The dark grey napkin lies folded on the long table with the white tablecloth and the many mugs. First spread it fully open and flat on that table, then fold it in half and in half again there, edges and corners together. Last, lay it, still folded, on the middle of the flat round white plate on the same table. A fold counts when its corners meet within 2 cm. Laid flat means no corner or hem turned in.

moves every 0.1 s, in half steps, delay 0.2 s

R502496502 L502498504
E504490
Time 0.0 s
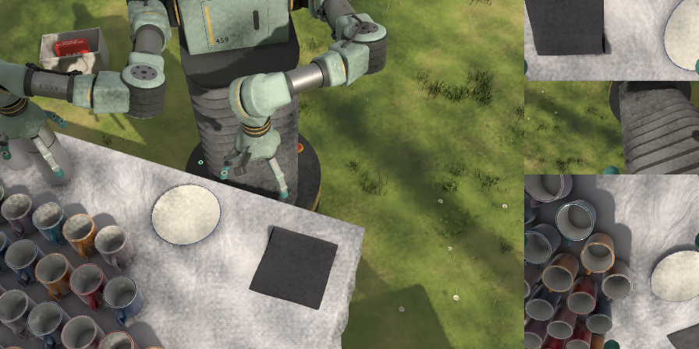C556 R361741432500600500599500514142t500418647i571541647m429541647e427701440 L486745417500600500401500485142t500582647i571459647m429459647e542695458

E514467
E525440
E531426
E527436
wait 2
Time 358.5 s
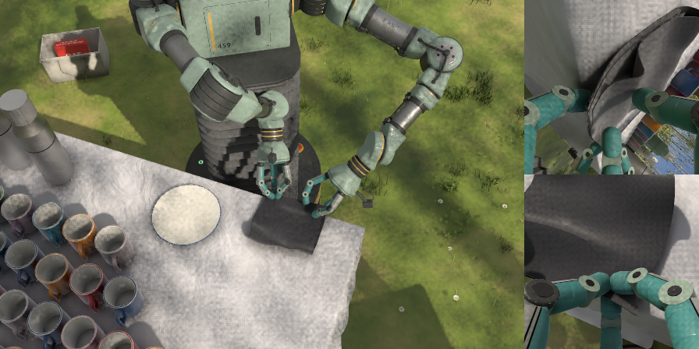C556 R492813442501569428413536534001t500491644i508502644m492504644e462718450 L519813431429558461515459410037t500528645i523487645m478487645e601748502

L500490500t500499502
L498492500t500502502i501499502m499499502
L498492500t500489496i487508494m514508494
L498492500t500499500i499500500m501501500
Lt500491497i491505496m509505496
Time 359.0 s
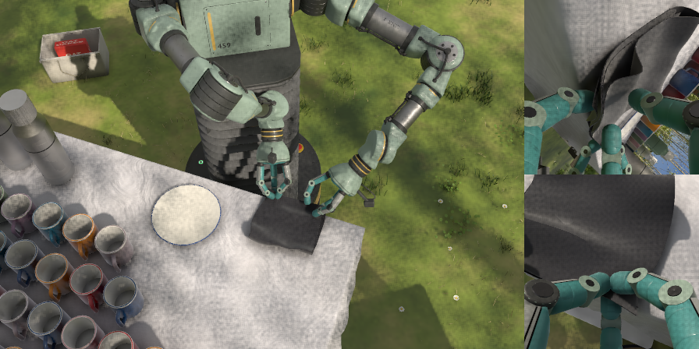C556 R492813442501569428413536534001t500491644i508502644m492504644e462718450 L519812430429558461515459410028t500524646i518489645m482489645e602747502

Lt500503503i505497504m494497504
L500496502t500498500i498501500m502501500
L500498502t500489495i487508492m514508492
Lt500497501i501500502m499499502
Lt500498499i497502499m503501499
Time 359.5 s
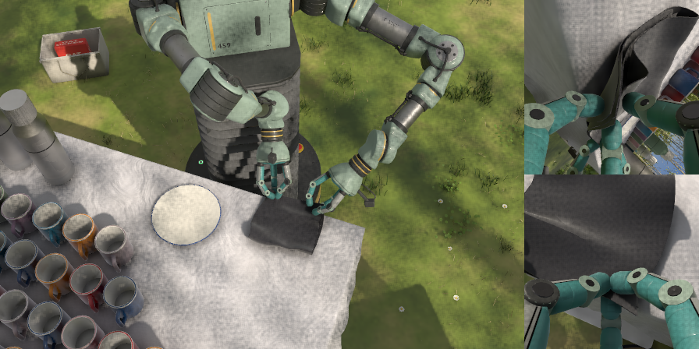C556 R492813442501569428413536534001t500491644i508502644m492504644e462718450 L519811430429558461515459410015t500518645i513492644m488493644e602747502

Rm529484475 L500500502t500490495i485509491m515506491
L499502504t500478487i472516478m527515478
L501502504t500479487i472516477m527514478
L501502504t500483489i473516478m523509482
Lt500483489
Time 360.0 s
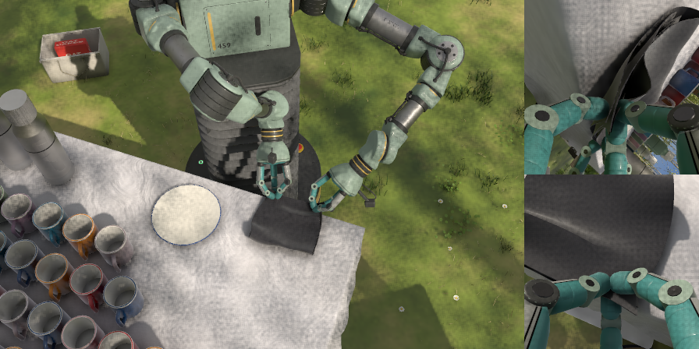C556 R492813442501569428413536534001t500491644i508502644m492504644e462718450 L520812430429558461515459410001t500509642i509494643m494502640e602747502

L501500504
L502500502m524508482
hold
Li473517478
hold
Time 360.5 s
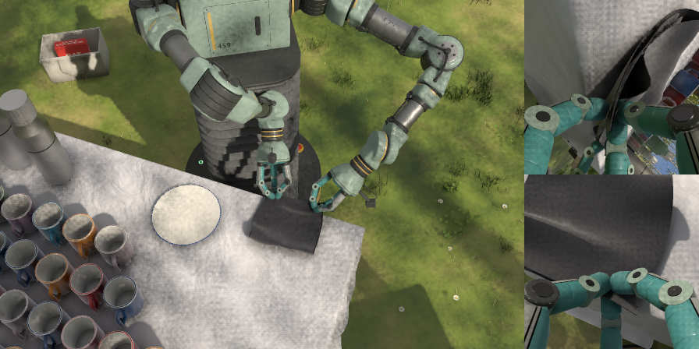C556 R492813442501569428413536534001t500491644i508502644m492504644e462718450 L520813431429558461515459410001t500509642i509494643m494502641e602748503

hold
Lt500482488i473517477m525509481
hold
hold
hold
